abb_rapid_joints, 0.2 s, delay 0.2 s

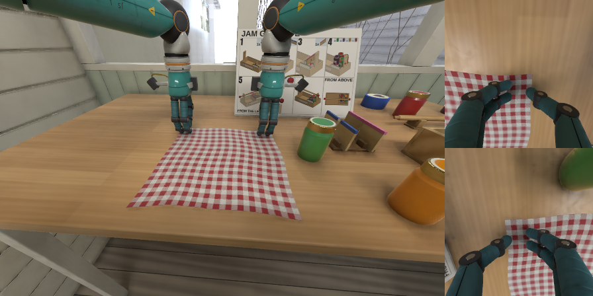R joints 88 23 -79 47 -91 80 41, 586 -76 25, 0 0 -100, -100 0 0, 22, tips 0 -20 146, 12 19 147, -12 19 147. L joints 84 33 -77 54 -92 80 38, 586 147 22, 0 0 -100, 100 0 0, 22, tips 0 20 145, 12 -19 147, -12 -19 147. Torso joints 486. Base. Head 5 35. Camera 196 8 220, 82 7 -57, 9 -100 0
T_ROB_R: MoveAbsJ [87.5,23.3,-78.5,46.8,-90.9,80.0,40.6], vmax, fine, tool0;
T_ROB_R: g_MoveTo 22.1;
T_ROB_R: Set_thumb [0.0,-20.1,145.8];
T_ROB_R: Set_index [11.5,19.0,146.9];
T_ROB_R: Set_middle [-11.5,19.1,146.8];
T_ROB_L: MoveAbsJ [83.9,33.1,-76.6,54.5,-92.2,80.2,38.1], vmax, fine, tool0;
T_ROB_L: g_MoveTo 22.1;
T_ROB_L: Set_thumb [0.0,20.1,145.5];
T_ROB_L: Set_index [11.5,-19.2,147.0];
T_ROB_L: Set_middle [-11.5,-18.9,147.1];
Set_torso [486.4];
Set_base [0.0,0.0,0.0];
Set_head [5.0,35.0];

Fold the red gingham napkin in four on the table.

T_ROB_R: MoveAbsJ [87.4,23.1,-78.6,46.7,-91.0,79.7,40.6], vmax, fine, tool0;
T_ROB_R: g_MoveTo 21.7;
T_ROB_R: Set_thumb [0.0,-20.2,146.0];
T_ROB_R: Set_index [11.5,18.7,146.4];
T_ROB_R: Set_middle [-11.5,18.8,146.3];
T_ROB_L: MoveAbsJ [83.7,33.4,-76.7,55.3,-92.6,79.7,38.6], vmax, fine, tool0;
T_ROB_L: g_MoveTo 22.2;
T_ROB_L: Set_thumb [0.0,20.4,145.6];
T_ROB_L: Set_index [11.5,-18.9,146.9];
T_ROB_L: Set_middle [-11.5,-19.4,146.5];
